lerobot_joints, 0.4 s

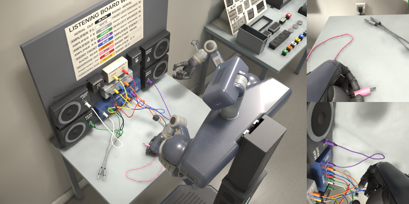R joints 59 41 -39 85 85 -104 120, 499 -242 256, 36 93 4, -8 7 -99, 13, tips 17 27 106, 17 67 108, 6 44 74, -10 40 66, -21 39 60. L joints 81 -25 -113 79 -61 -99 155, 377 50 0, 52 5 -85, 34 -93 15, 2, tips 18 -34 107, 18 -56 108, 7 -45 63, -10 -43 56, -22 -42 51. Torso joints 571. Base. Camera -272 718 1571, 42 -45 -79, -71 -70 2
{"right_j1.pos": 59.3, "right_j2.pos": 41.2, "right_j3.pos": -38.7, "right_j4.pos": 84.9, "right_j5.pos": 85.0, "right_j6.pos": -103.6, "right_j7.pos": 119.9, "right_grip.pos": 14, "right_thumb_x.pos": 17.2, "right_thumb_y.pos": 27.3, "right_thumb_z.pos": 106.1, "right_index_x.pos": 17.4, "right_index_y.pos": 66.8, "right_index_z.pos": 107.6, "right_middle_x.pos": 6.0, "right_middle_y.pos": 43.8, "right_middle_z.pos": 74.1, "right_ring_x.pos": -9.6, "right_ring_y.pos": 40.1, "right_ring_z.pos": 65.8, "right_little_x.pos": -21.4, "right_little_y.pos": 39.2, "right_little_z.pos": 59.5, "left_j1.pos": 80.8, "left_j2.pos": -24.6, "left_j3.pos": -113.2, "left_j4.pos": 78.6, "left_j5.pos": -60.6, "left_j6.pos": -98.5, "left_j7.pos": 154.6, "left_grip.pos": 2, "left_thumb_x.pos": 17.6, "left_thumb_y.pos": -33.8, "left_thumb_z.pos": 106.7, "left_index_x.pos": 18.4, "left_index_y.pos": -56.0, "left_index_z.pos": 108.5, "left_middle_x.pos": 6.8, "left_middle_y.pos": -44.7, "left_middle_z.pos": 63.0, "left_ring_x.pos": -9.9, "left_ring_y.pos": -42.9, "left_ring_z.pos": 55.7, "left_little_x.pos": -22.0, "left_little_y.pos": -42.1, "left_little_z.pos": 50.9, "t1.pos": 570.9, "forward.pos": 0.0, "left.pos": 0.0, "turn_left.pos": 0.0}

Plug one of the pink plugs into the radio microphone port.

{"right_j1.pos": 59.3, "right_j2.pos": 41.2, "right_j3.pos": -38.7, "right_j4.pos": 84.9, "right_j5.pos": 85.0, "right_j6.pos": -103.6, "right_j7.pos": 119.8, "right_grip.pos": 14, "right_thumb_x.pos": 17.3, "right_thumb_y.pos": 27.4, "right_thumb_z.pos": 106.9, "right_index_x.pos": 17.4, "right_index_y.pos": 66.7, "right_index_z.pos": 107.6, "right_middle_x.pos": 6.0, "right_middle_y.pos": 43.9, "right_middle_z.pos": 74.3, "right_ring_x.pos": -9.7, "right_ring_y.pos": 40.6, "right_ring_z.pos": 65.6, "right_little_x.pos": -21.2, "right_little_y.pos": 39.3, "right_little_z.pos": 59.6, "left_j1.pos": 80.7, "left_j2.pos": -24.4, "left_j3.pos": -113.0, "left_j4.pos": 78.6, "left_j5.pos": -60.5, "left_j6.pos": -98.5, "left_j7.pos": 154.8, "left_grip.pos": 0, "left_thumb_x.pos": 17.9, "left_thumb_y.pos": -39.8, "left_thumb_z.pos": 103.7, "left_index_x.pos": 19.7, "left_index_y.pos": -49.1, "left_index_z.pos": 104.9, "left_middle_x.pos": 6.8, "left_middle_y.pos": -44.8, "left_middle_z.pos": 63.0, "left_ring_x.pos": -10.0, "left_ring_y.pos": -43.2, "left_ring_z.pos": 55.4, "left_little_x.pos": -21.3, "left_little_y.pos": -41.3, "left_little_z.pos": 50.7, "t1.pos": 570.9, "forward.pos": -0.1, "left.pos": 0.0, "turn_left.pos": 0.0}
